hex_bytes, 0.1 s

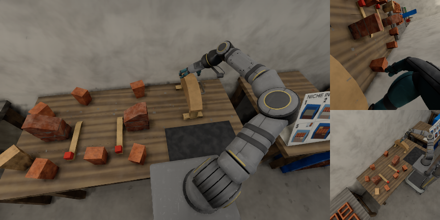R 131 525 589, -9 91 41, -99 -3 -16, 81, tips 13 -9 104, 18 87 105, 4 88 105. Base. Head -8 55. Camera 772, 0 82 57, 100 0 0

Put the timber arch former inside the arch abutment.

800800800800800800000800800800800800800800800800813798800800800
